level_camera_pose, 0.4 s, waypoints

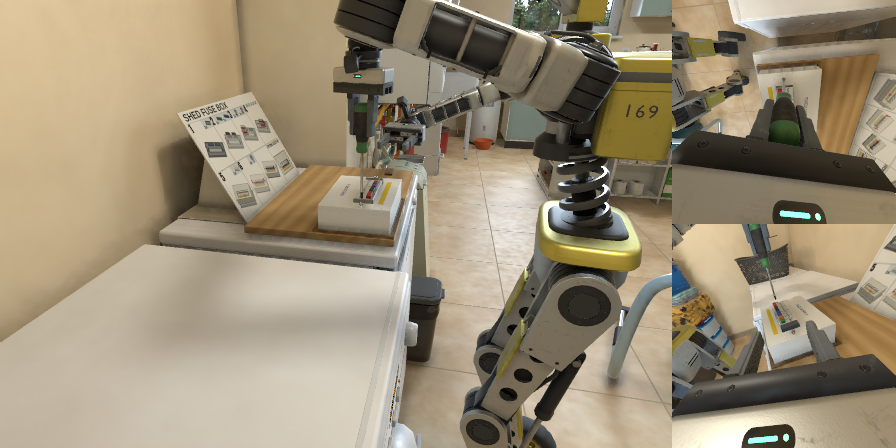R 151 279 1190, -44 14 -89, -90 0 44, 60. L 53 182 917, 0 100 0, -85 0 52, 29. Base. Camera 1277, 0 39 92, 100 1 0
R538570548456514411410500544060 L513545479500600500415500552029 B500500500

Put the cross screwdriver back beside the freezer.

L514540481500600500427500569019
